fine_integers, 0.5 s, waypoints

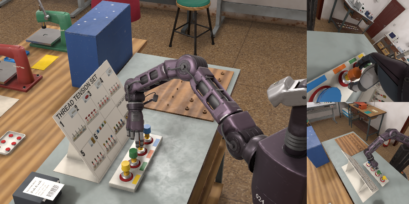R 210 -559 81, 0 0 -100, 54 84 0, 45, tips 12 10 105, 19 68 106, 5 68 105, -8 34 56, -18 33 49. Base. Camera 860 538 1127, -45 -69 -57, -83 56 -2
20991,-55935,8148,8812,30137,-54,4486,1240,1043,10458,1948,6774,10568,501,6804,10510,-838,3361,5588,-1808,3335,4931,0,0,0

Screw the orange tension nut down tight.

20991,-55813,8171,8342,30288,-5,2120,1242,2300,10461,1948,5506,10571,500,5533,10512,-839,3362,5592,-1799,3286,4986,5,-4,3
